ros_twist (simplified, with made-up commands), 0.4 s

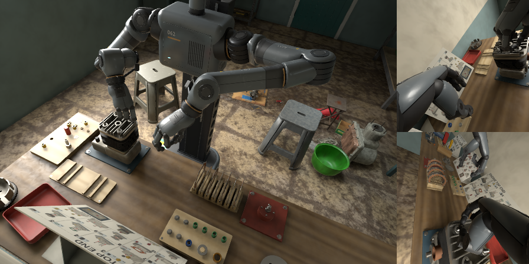R 439 -74 191, 0 0 -100, 64 77 0, 3, tips 16 32 108, 25 58 109, 6 45 64, -14 43 57. L 505 144 243, 0 0 -100, -83 56 0, 47, tips 17 -15 124, 26 -78 125, 6 -78 125, -13 -40 66. Base. Camera 946 400 832, -65 -24 -72, -43 90 9

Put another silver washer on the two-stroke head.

right_twist: {linear: {x: 0.000, y: 0.000, z: -0.007}, angular: {x: 0.00, y: 0.00, z: 0.00}}
right_gripper: {position: 0.000}
right_thumb: {thumb_x: 0.000, thumb_y: 0.000, thumb_z: 0.000}
right_index: {index_x: 0.000, index_y: 0.000, index_z: 0.000}
right_middle: {middle_x: 0.000, middle_y: 0.000, middle_z: 0.000}
right_ring: {ring_x: 0.000, ring_y: 0.000, ring_z: 0.000}
left_twist: {linear: {x: 0.000, y: 0.000, z: 0.000}, angular: {x: 0.00, y: 0.00, z: 0.00}}
left_gripper: {position: 0.047}
left_thumb: {thumb_x: 0.000, thumb_y: 0.000, thumb_z: 0.000}
left_index: {index_x: 0.000, index_y: 0.000, index_z: 0.000}
left_middle: {middle_x: 0.000, middle_y: 0.000, middle_z: 0.000}
left_ring: {ring_x: 0.000, ring_y: 0.000, ring_z: 0.000}
cmd_vel: {linear: {x: 0.000, y: 0.000}, angular: {z: 0.000}}
